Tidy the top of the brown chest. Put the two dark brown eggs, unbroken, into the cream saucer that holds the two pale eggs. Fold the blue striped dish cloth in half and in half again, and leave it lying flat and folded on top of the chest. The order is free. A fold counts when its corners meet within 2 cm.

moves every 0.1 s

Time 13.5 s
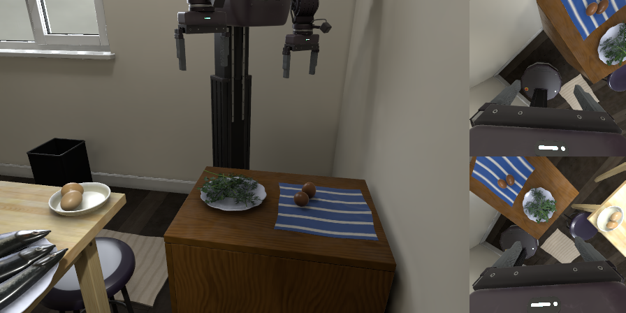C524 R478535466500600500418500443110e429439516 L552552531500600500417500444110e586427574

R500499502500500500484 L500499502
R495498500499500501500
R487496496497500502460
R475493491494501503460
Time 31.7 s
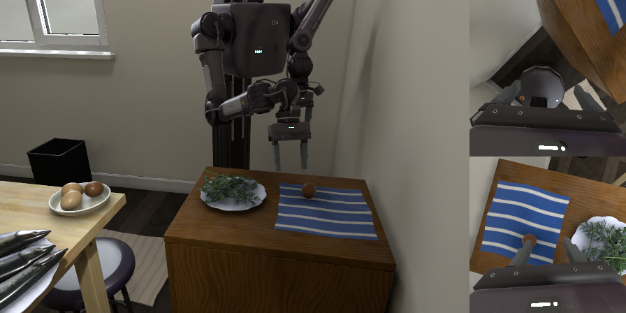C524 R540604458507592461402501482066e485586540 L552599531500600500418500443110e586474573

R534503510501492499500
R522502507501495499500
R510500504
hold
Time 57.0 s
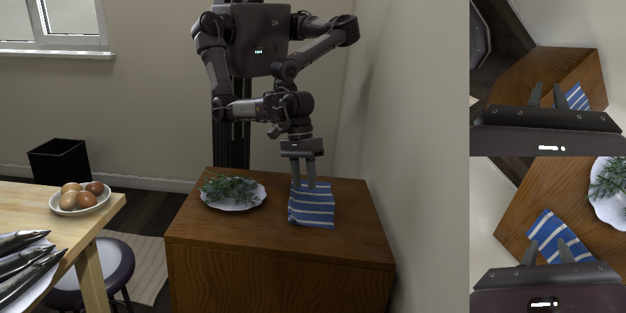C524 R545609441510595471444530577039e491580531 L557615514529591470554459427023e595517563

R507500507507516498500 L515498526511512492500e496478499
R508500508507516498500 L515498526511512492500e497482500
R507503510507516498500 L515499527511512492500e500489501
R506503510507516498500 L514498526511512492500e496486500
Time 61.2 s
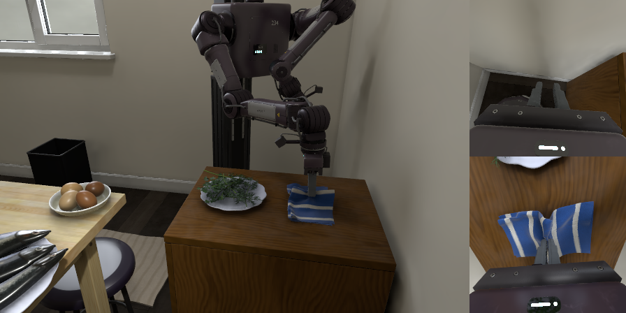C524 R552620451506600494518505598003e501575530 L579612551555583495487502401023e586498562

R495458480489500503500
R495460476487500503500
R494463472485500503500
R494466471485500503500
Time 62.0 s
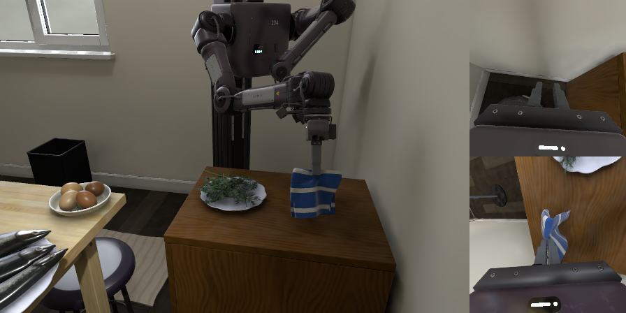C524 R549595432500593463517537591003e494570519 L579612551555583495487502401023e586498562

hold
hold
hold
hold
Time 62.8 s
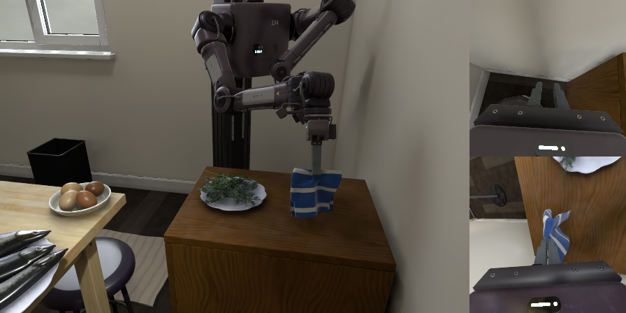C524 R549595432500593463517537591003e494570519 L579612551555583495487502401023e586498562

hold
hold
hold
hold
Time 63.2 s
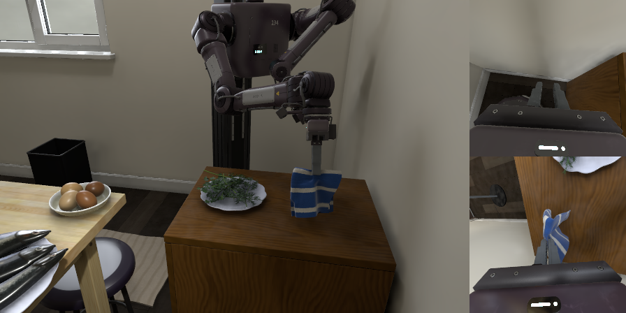C524 R549595432500593463517537591003e494570519 L579612551555583495487502401023e586498562

hold
hold
hold
hold
hold
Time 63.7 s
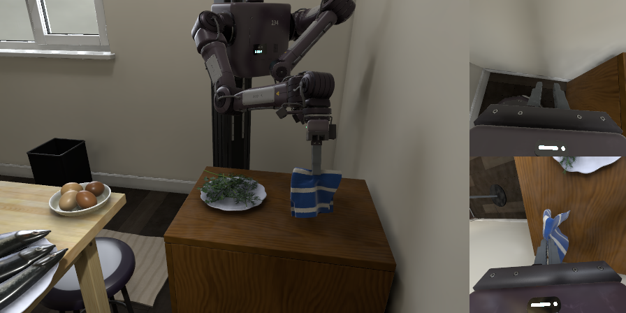C524 R549595432500593463517537591003e494570519 L579612551555583495487502401023e586498562

hold
R501503507499500500500
R503507513
R505512520
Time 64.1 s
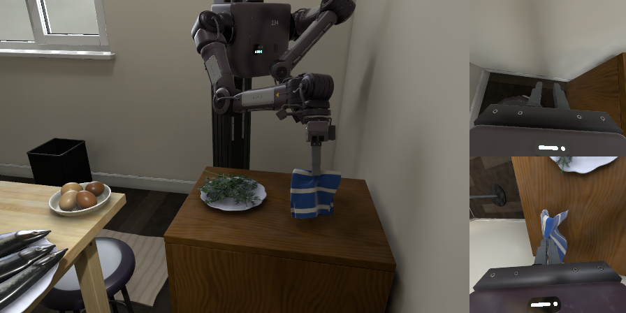C524 R549596434500593462517537591003e493571521 L579612551555583495487502401023e586498562

R505515525
R505517528
R505518527
R506520526
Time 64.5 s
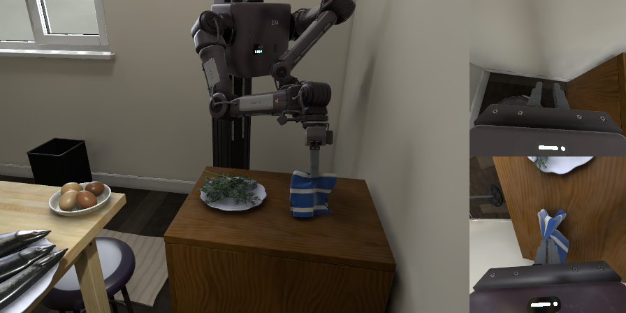C524 R551604446500592462517537591003e489577526 L579612551555583495487502401023e586498562

R505520525
R505520525
R505520525
R504520524
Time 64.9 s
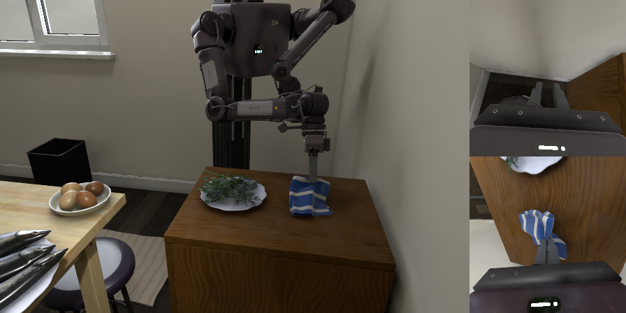C524 R554614457500593462517537591003e486581532 L579612551555583495487502401023e586498562

R504519523
R504517522
R504516521
R503513518
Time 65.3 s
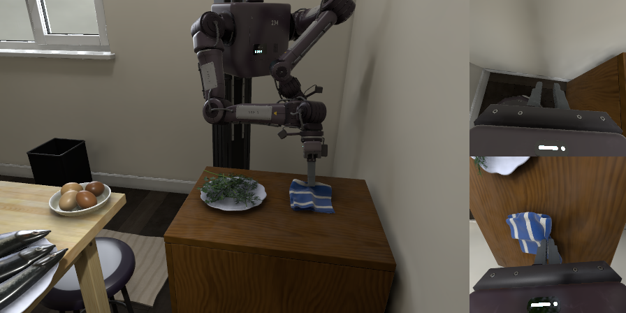C524 R555622466500593462517537591003e483584536 L579612551555583495487502401023e586498562

R502509513499500500520
R501505507
hold
hold
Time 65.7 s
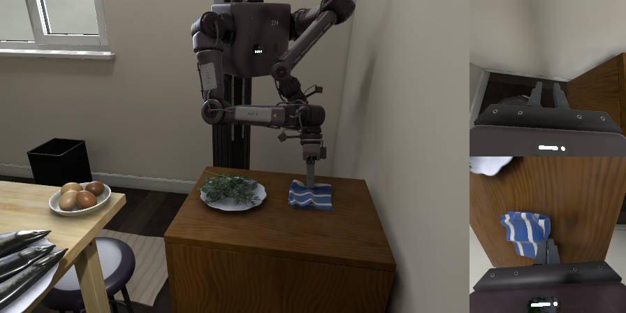C524 R556625470500592461517538591003e482585537 L579612551555583495487502401023e586498562

R500499501
hold
hold
hold
R500491504500500500512
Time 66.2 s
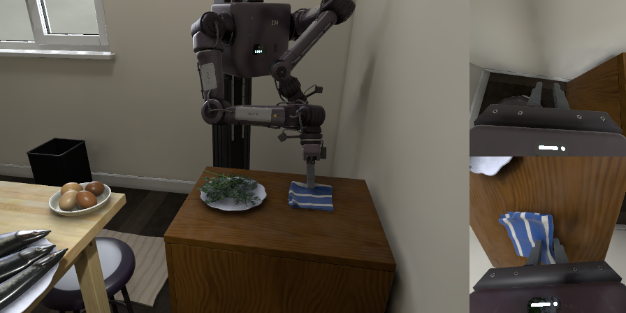C524 R556625470500592461517538591023e482585537 L579612551555583495487502401023e586498562

R499484507501500500528
R495482503504500500500
R490484498508500499512
R486490491511500498500
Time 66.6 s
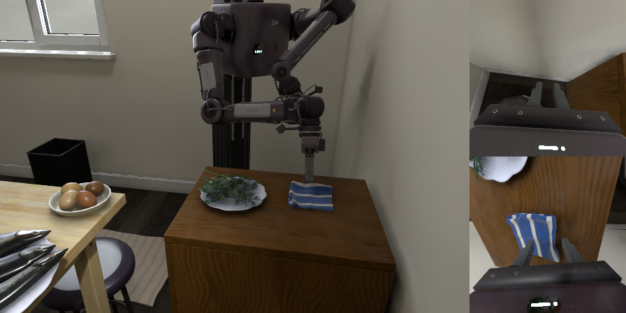C524 R554618470501595467517532593061e482584536 L579612551555583495487502401023e586498562

R483497486514500497510
R482499484515500497500
R482500485514500497507
R485504486513500498500
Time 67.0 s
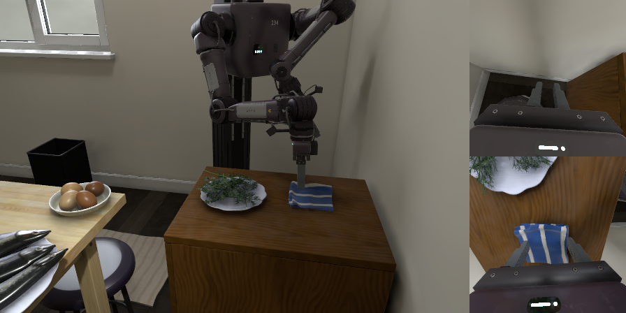C524 R547618464505599486518513598077e490583538 L579612551555583495487502401023e586498562

R489508489510500499500
R496513494505500499500
R503516499
R505514501
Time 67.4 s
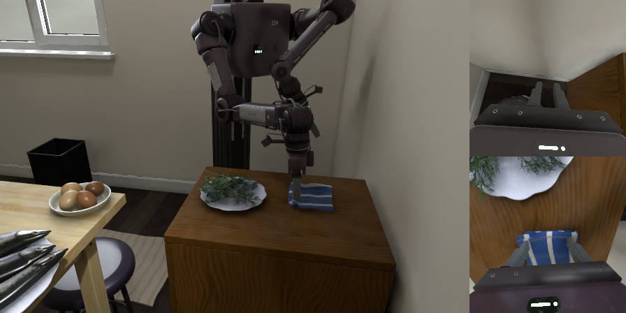C524 R544623460507600499518499598078e495581536 L579612551555583495487502401023e586498562

R504509500
R503504500
hold
hold
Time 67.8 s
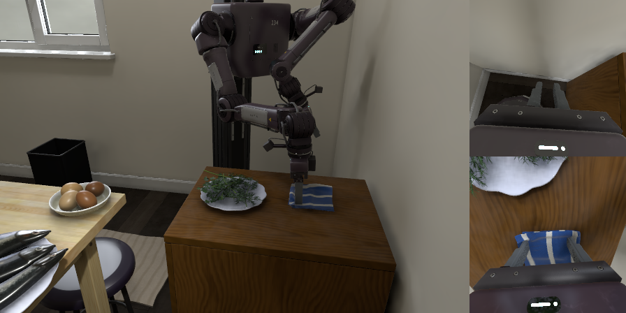C524 R545626460507600499518500598078e496581536 L579612551555583495487502401023e586498562

hold
hold
R500492501
R500482501
R498466501
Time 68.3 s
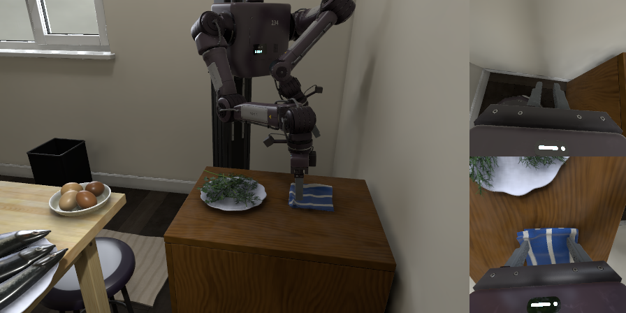C524 R545623460507600499518500598078e495581536 L579612551555583495487502401023e586498562

R495454502e496497490
R492450503
R489454503
R492467502
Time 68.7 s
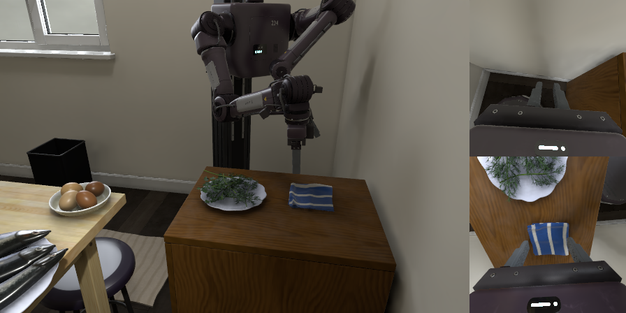C524 R541601460507600498518501598078e492580531 L579612551555583495487502401023e586498562

R496480502501500500500e506497498
R498488502e516500508
R499494502e514500508
R499498502e505499503
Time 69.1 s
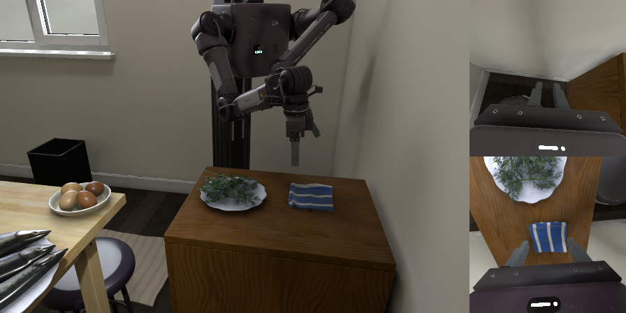C524 R540597460507600499518500598078e496579533 L579612551555583495487502401023e586498562

Re501499500
hold
hold
R504506500500500500496
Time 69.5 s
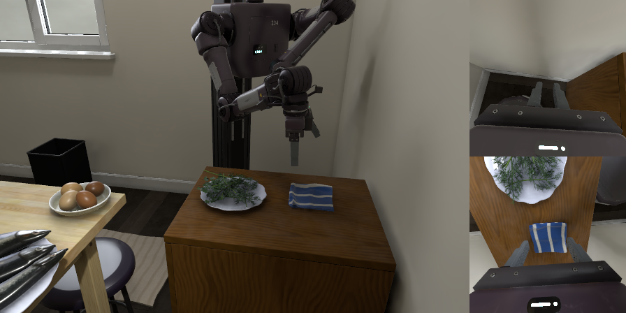C524 R540597460507600499518500598078e496579533 L579612551555583495487502401023e586498562

R509515498500500500484
R516528496
R521538494499500500476
R523543494
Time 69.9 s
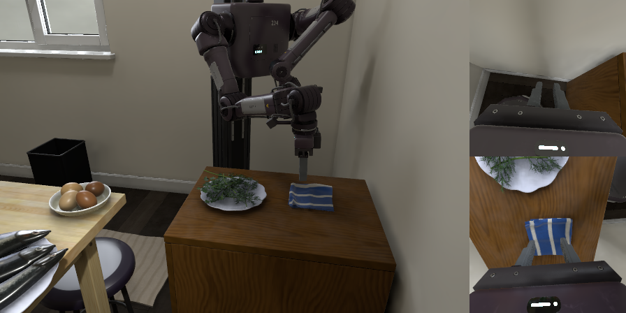C524 R547609458507600499518500598051e498579533 L579612551555583495487502401023e586498562

R522542494
R514534497
R506524501
R502514505
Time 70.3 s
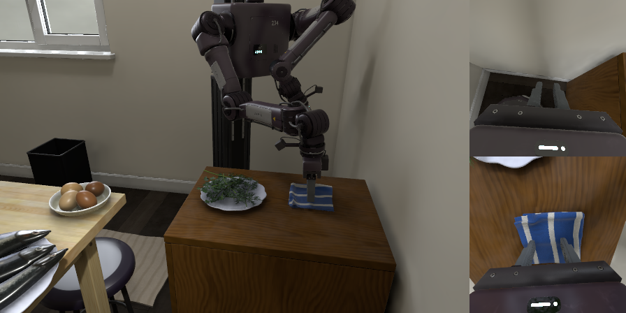C524 R553625457506600499518500598051e500578533 L579612551555583495487502401023e586498562

R502505507
R502500507500500500497
R501499507
hold
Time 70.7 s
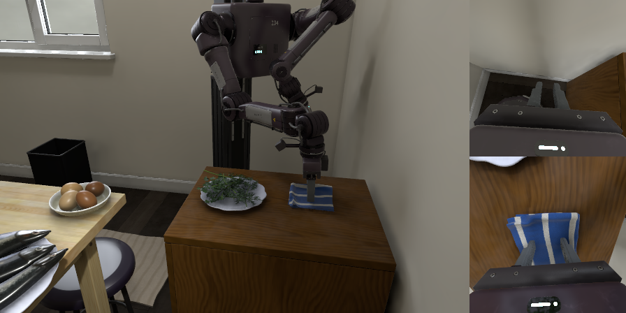C524 R554626459507600499518500598051e500579535 L579612551555583495487502401023e586498562

R500499502500500500496
R500499501500500500508
R500499501500500500503
hold
hold
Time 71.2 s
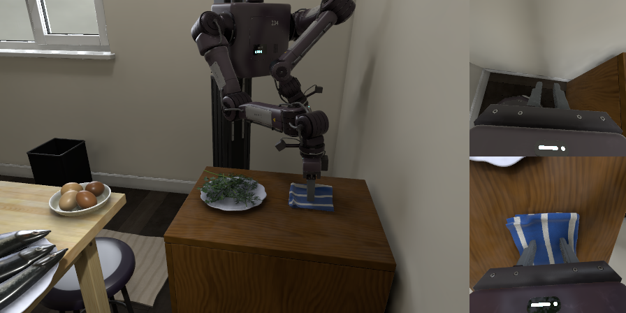C524 R554626459507600499518500598047e500579535 L579612551555583495487502401023e586498562

hold
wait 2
R500501501
R500502501
hold
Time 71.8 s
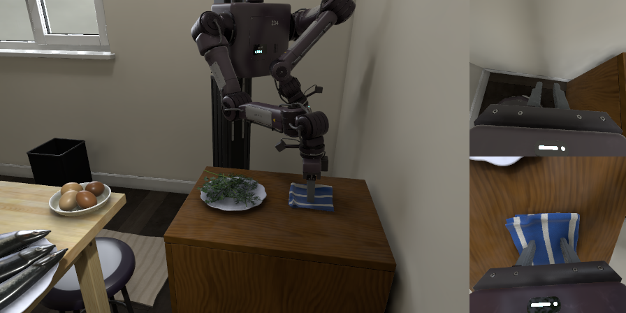C524 R554626459507600499518500598050e500579535 L579612551555583495487502401023e586498562

hold
R500500503
R500500504
R501500505
R501500505
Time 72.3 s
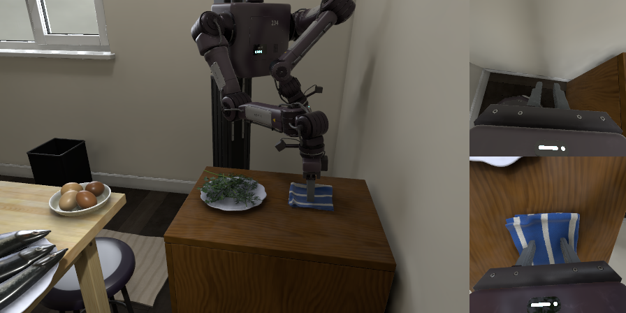C524 R554626460507600499518500598050e499579536 L579612551555583495487502401023e586498562

R501500505
R500500505
hold
R500500502
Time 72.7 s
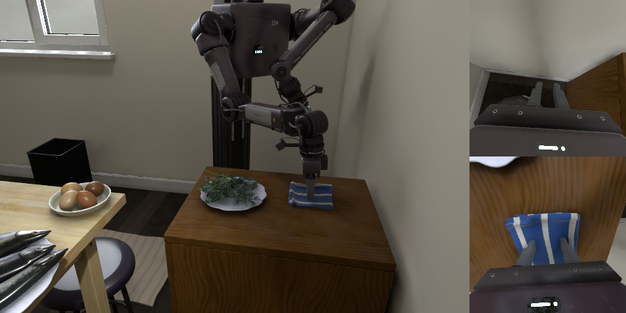C524 R554626461507600499518500598050e499580537 L579612551555583495487502401023e586498562

hold
hold
R500492501
R501483501500500501500
R505472501501500506500
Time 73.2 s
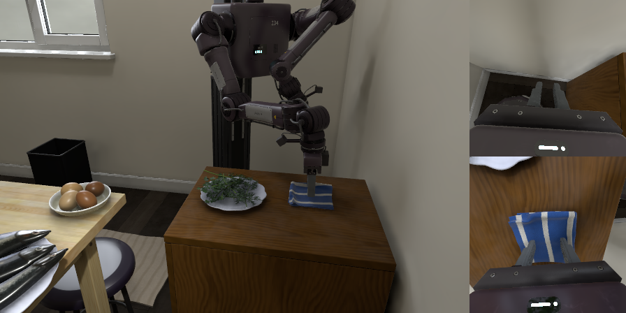C524 R554622462505600499518500598050e499580536 L579612551555583495487502401023e586498562

R510465501502500511500
R513466500503500514500
R513471500503500515500
R510478500502500512500
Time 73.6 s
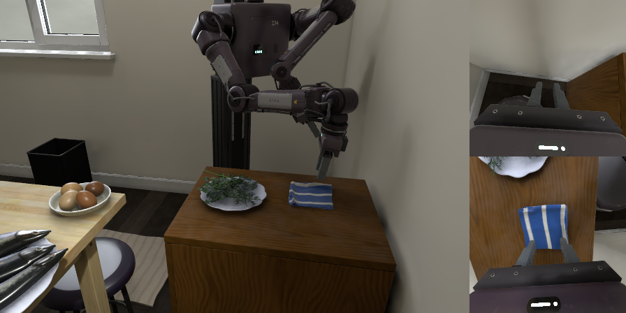C524 R560608461484599503518500598050e505569525 L579612551555583495487502401023e586498562

R506486501501500507500
R502493502501500503500
hold
hold
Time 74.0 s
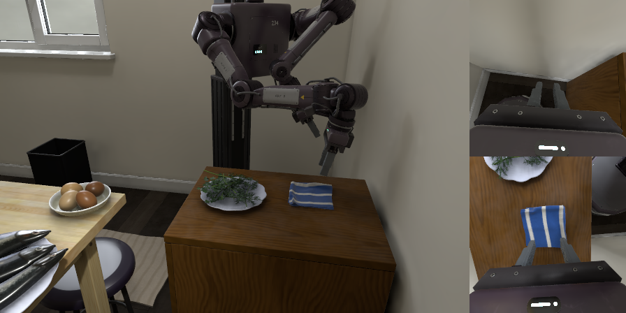C524 R561606461479598504518499598050e508565522 L579612551555583495487502401023e586498562

hold
R500499501
hold
hold
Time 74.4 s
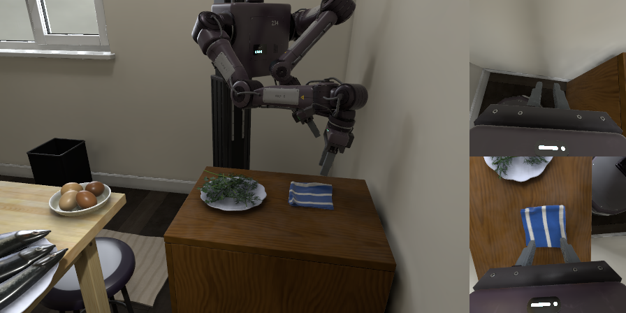C524 R561606461479598504518499598050e508565522 L579612551555583495487502401023e586498562

hold
hold
hold
hold
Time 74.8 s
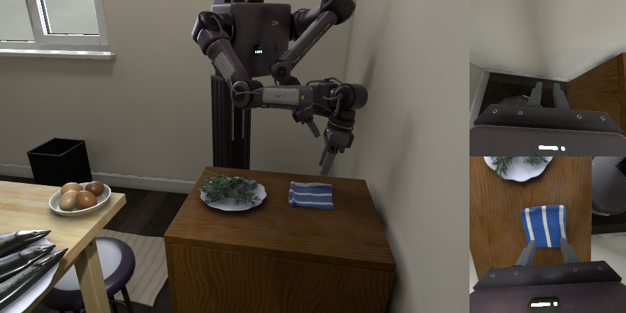C524 R561606461480598504518499598050e508565522 L579612551555583495487502401023e586498562

done
